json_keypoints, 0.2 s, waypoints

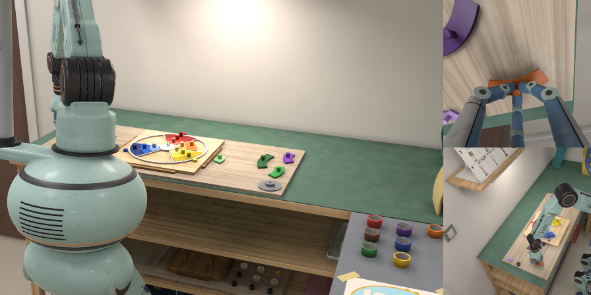R 356 329 47, 0 0 -100, -71 71 0, 8, tips 0 -13 146, 10 6 146, -11 6 146. Base. Camera -1238 -747 734, 89 29 -36, 32 -95 2
{"arm": {"points": [355.5, 329.1, 167.1, 365.7, 319.1, 47.1, 345.7, 338.9, 47.1], "thumb": [0.0, -12.6, 146.1], "index": [9.7, 5.5, 145.9], "middle": [-10.7, 6.2, 145.9]}, "base": [0.0, 0.0, 0.000]}

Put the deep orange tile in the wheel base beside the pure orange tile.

{"arm": {"points": [361.1, 308.9, 189.4, 367.6, 300.9, 69.4, 355.1, 316.6, 69.4], "thumb": [0.0, -1.0, 140.1], "index": [-3.7, -2.2, 137.2], "middle": [3.5, -1.7, 137.0]}}
